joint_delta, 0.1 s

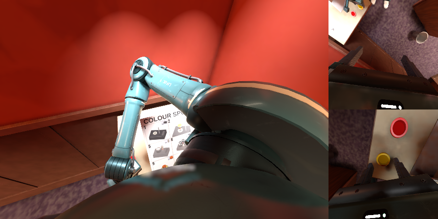R joints 89 14 -131 124 -124 62 126, 281 -64 40, 13 -1 -99, -7 -100 0, 58. L joints 128 34 -94 86 -59 109 -124, 435 165 490, 0 0 -100, 0 100 0, 110. Torso joints 505. Base. Head -50 44. Camera 82 -63 586, 46 -55 -70, -77 -64 0

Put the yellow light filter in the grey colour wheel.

R462513508480476511483501 L502499501497501502499500 T498 B500500500
